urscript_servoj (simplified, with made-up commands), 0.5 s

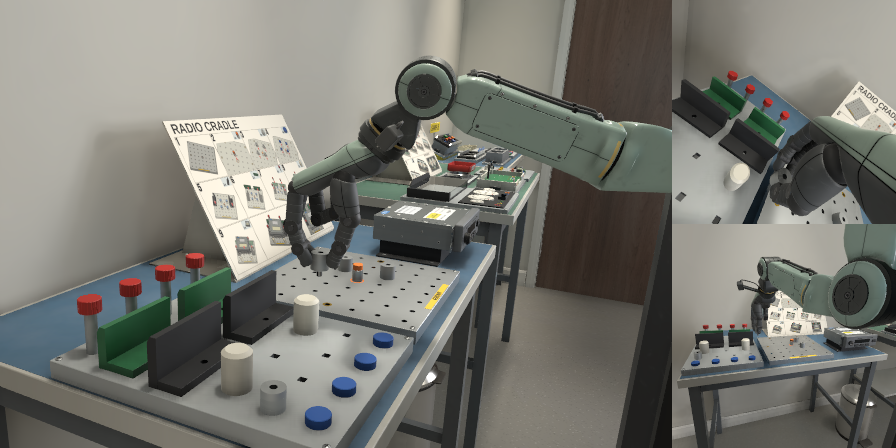R joints 36 -8 116 -8 -71 14, 430 -268 932, 1 0 -100, 64 -77 1, 16, tips 19 37 149, 31 72 150, 8 73 150, -13 51 68. Torso joints 789. Base. Camera 737 384 1157, -44 -87 -24, -90 44 5
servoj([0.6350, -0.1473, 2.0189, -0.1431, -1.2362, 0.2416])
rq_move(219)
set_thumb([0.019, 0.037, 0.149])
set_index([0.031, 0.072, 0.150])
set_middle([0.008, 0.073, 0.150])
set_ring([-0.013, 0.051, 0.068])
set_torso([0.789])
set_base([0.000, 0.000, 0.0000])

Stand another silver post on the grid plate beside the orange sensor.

servoj([0.9794, -0.0817, 1.8666, 0.0719, -1.1219, -0.1125])
rq_move(252)
set_thumb([0.021, 0.057, 0.143])
set_index([0.029, 0.063, 0.147])
set_middle([0.008, 0.064, 0.146])
set_ring([-0.013, 0.052, 0.068])
set_base([0.000, 0.000, 0.0003])
